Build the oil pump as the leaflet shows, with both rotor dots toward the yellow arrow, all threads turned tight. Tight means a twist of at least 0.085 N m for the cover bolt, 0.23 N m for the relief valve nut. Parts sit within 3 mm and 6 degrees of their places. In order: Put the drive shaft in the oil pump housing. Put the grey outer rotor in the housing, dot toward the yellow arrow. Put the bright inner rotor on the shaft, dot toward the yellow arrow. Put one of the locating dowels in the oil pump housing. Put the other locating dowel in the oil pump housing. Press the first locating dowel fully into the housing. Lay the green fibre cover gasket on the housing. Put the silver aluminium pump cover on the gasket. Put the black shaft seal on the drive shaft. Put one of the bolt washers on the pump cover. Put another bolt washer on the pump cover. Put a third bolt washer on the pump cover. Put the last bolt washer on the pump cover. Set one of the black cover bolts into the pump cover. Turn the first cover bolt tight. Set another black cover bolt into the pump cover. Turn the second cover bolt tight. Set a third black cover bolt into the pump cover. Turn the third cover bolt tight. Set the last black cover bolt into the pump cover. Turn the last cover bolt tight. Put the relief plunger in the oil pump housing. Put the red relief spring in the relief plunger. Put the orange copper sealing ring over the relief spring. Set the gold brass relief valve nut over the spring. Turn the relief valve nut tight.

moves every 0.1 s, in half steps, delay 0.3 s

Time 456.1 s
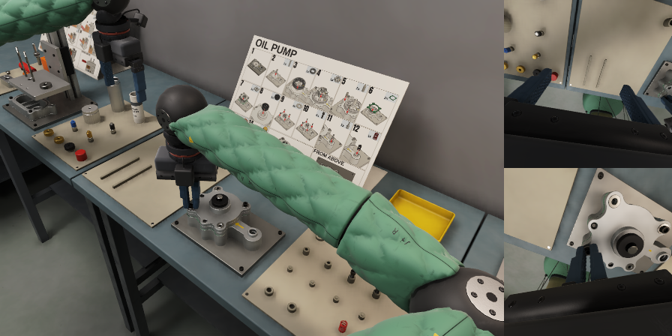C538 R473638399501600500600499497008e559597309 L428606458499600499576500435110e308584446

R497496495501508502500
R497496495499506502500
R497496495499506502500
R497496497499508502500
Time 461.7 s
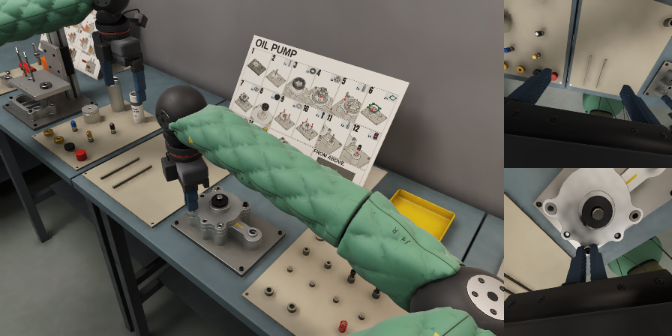C538 R473638397501600500542499409008e559596309 L428606458499600499576500435110e308584446

R498496499500518500500
R498496499502520501500
R498496499502520501500
R498496499502516501500
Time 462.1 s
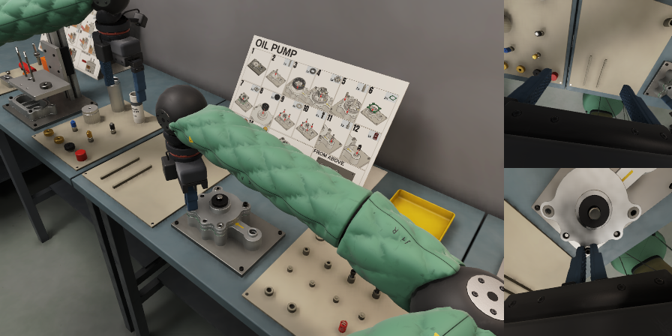C538 R472638397501600499534499406008e559596309 L428606458499600499576500435110e308584446

R498496499502510501500
R498496499501508502500
R498496499501508502500
R498496499502508501500
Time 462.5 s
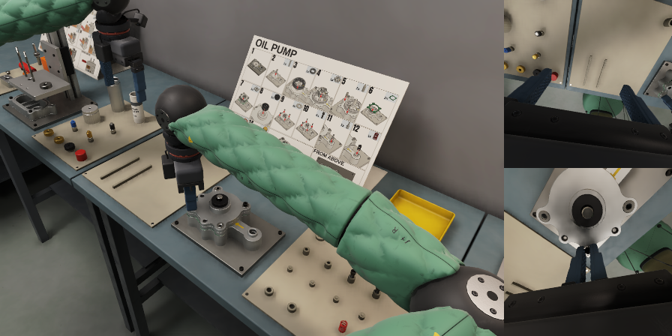C538 R472638397501600500524499403009e559596309 L428606458499600499576500435110e308584446

R498496499500506500500
R498496499500506500500
R498496499502508501500
R498496499502508501500
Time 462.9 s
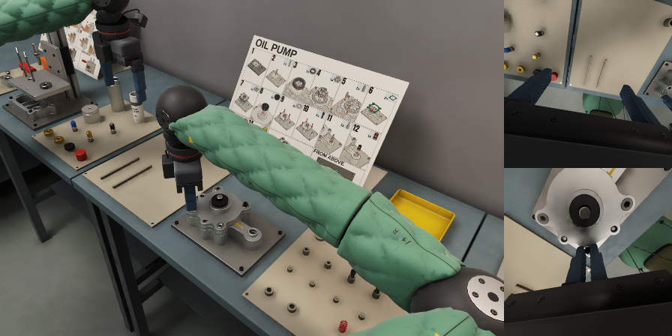C538 R472638397501600500520499402009e559596309 L428606458499600499576500435110e308584446

R498496499502508501500
R498496499502508501500
R500496500501508502500
R500496500501512502500
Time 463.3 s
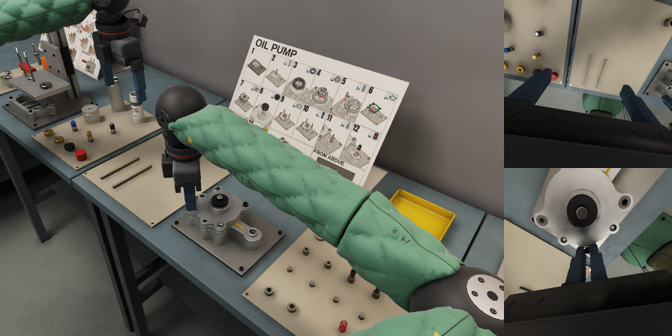C538 R472638397501600500515499401009e559596309 L428606458499600499576500435110e308584446

R500496500500516500500
R500496500500520500500
R498496499502520501500
R500496500502520501500
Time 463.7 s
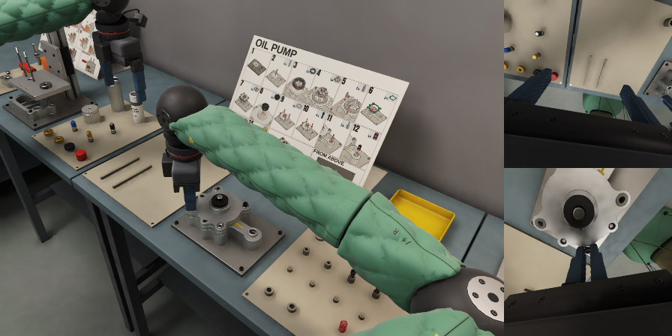C538 R472638397501600499507499400009e559596309 L428606458499600499576500435110e308584446

R500496500502520501500
R501496498502520501500
R501496498502520501500
R501496498500520500500
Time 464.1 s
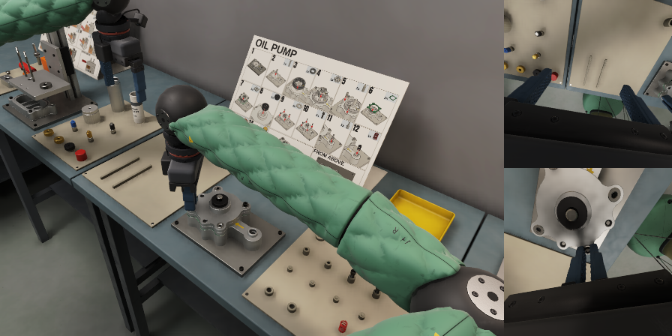C538 R472638397500600499493499400009e559596309 L428606458499600499576500435110e308584446

R501496498500520500500
R501496498500520500500
R501496498500518500500
R501496498500512500500
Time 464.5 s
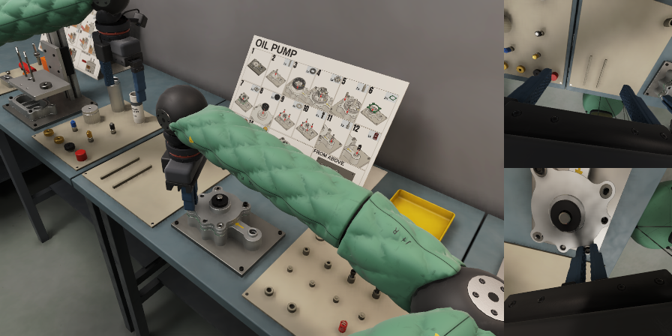C538 R472638397500600500479500402008e560596309 L428606458499600499576500435110e308584446

hold
hold
hold
hold
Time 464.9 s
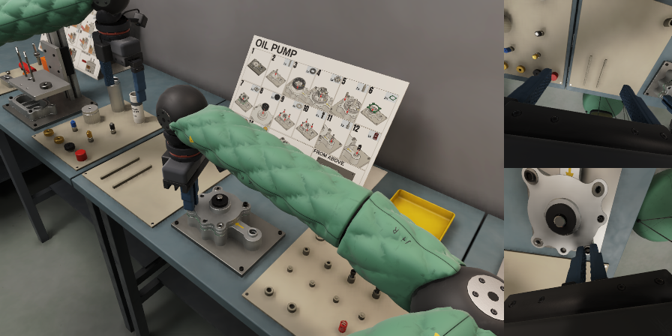C538 R472638397500600499471499404008e560596309 L428606458499600499576500435110e308584446

R499496498502500501504
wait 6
R501496498
R501496498500500500500
hold
hold
hold
hold
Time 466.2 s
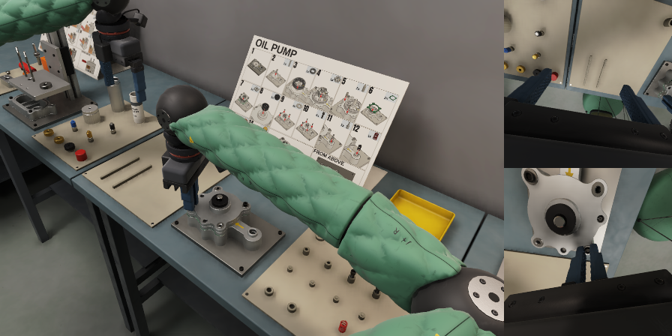C538 R472638397500600500471500404009e560596309 L428606458499600499576500435110e308584446

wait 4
R501498498500500500514
R501498498500500500507
hold
hold
hold
R499496496
hold
hold
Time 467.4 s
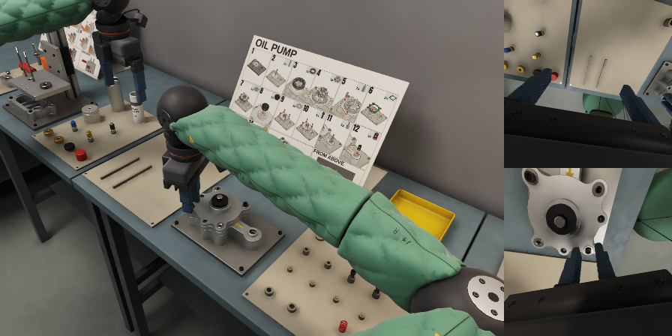C538 R472638397500600500471500404023e560596309 L428607458499600499576500435110e308584446

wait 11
R501498498
hold
hold
hold
R501498496500486500500
R501498498500462500500
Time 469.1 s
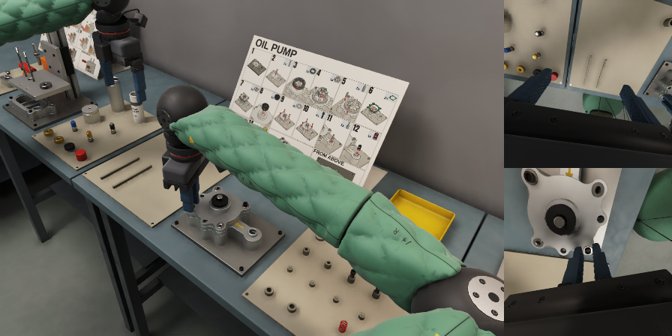C538 R472638397500600500471500404016e560596309 L428606458499600499576500435110e308584446

R501496498500442500500
R499496498500436500500
R499496496502434501500
R499498498502436501500
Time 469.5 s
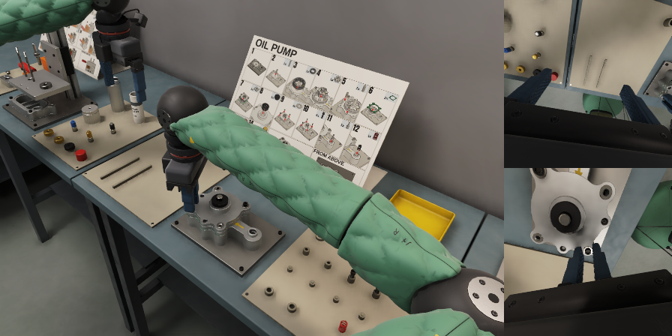C538 R472638397500600499493499400016e560597309 L428606458499600499576500435110e308584446

R501498498500434500500
R501498498500436500500
R499496496500436500500
R499496496500436500500
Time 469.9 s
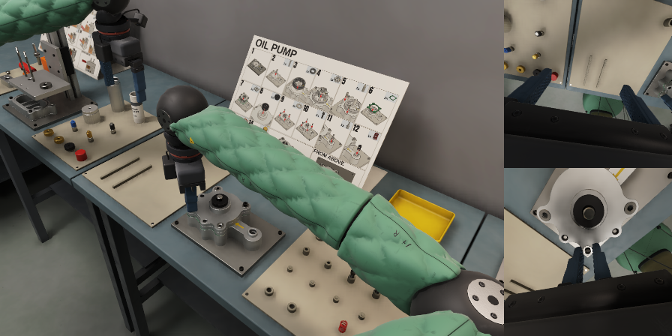C538 R472638397500600500539500408016e560598309 L428606458499600499576500435110e308584446

R501498498500436500500
R500498500500434500500
R501498498502436501500
R499498498502434501500
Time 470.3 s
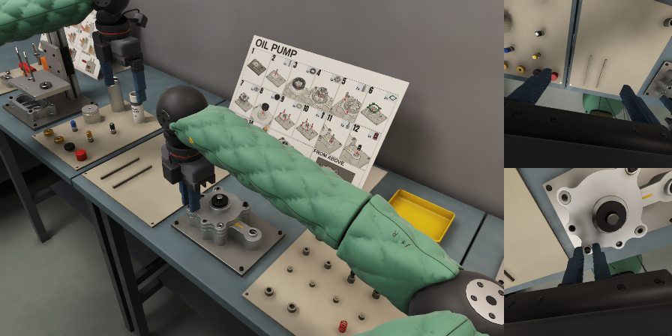C538 R473638397500600500576500435016e560598309 L428606458499600499576500435110e308584446

R501498496500436500500
R499496498501436498500
R499496498500436500500
R499498498500436500500
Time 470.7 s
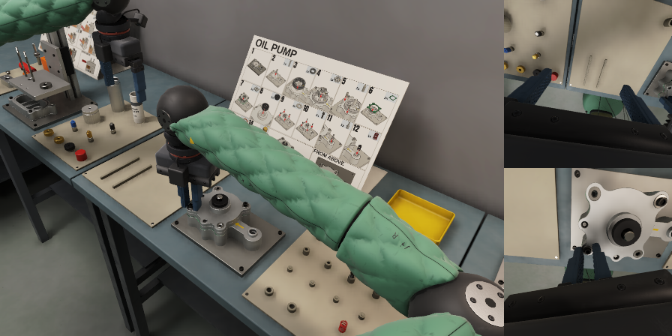C538 R473638398500600500597500477016e559599309 L428606458499600499576500435110e308584446

R501498498500436500500
R501498498500436500500
R501496498500436500500
R501496496502434501500
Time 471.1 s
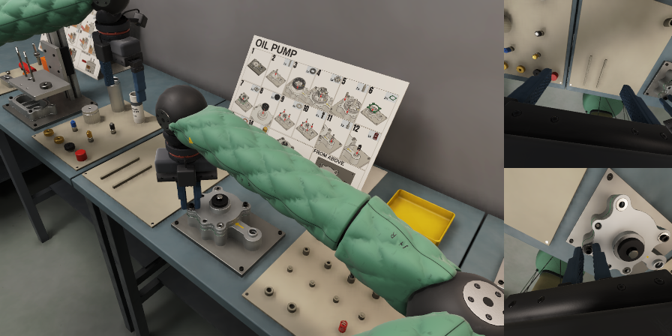C538 R472638398500600500597500522016e559599309 L428606458499600499576500435110e308584446

R501496496502434501500
R501498498500436500500
R501498498500436500500
R501496498500436500500
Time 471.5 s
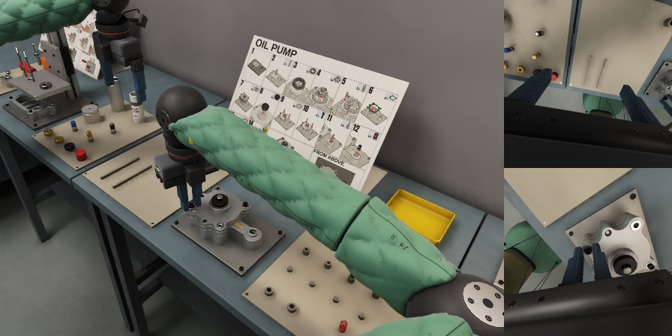C538 R472638399500600501577499564016e560600309 L428606458499600499576500435110e308584446

R501496496500436500500
R499496498500448500500
R499498498500474500500
hold
